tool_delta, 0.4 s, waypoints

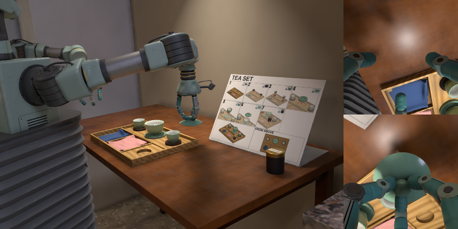R 52 312 1196, 0 100 0, -55 0 -83, 18, tips 0 -16 147, 16 10 146, -14 9 146. L -422 284 1532, 14 98 10, 64 -17 75, 75, tips 0 45 146, 39 -23 146, -39 -23 146. Base. Camera 442, -2 24 97, 100 7 0

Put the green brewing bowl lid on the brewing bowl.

R328475489500500488485t500510495i487491492m511493494 L500500500500500500501t500500500i500500500m499500500 B500500500
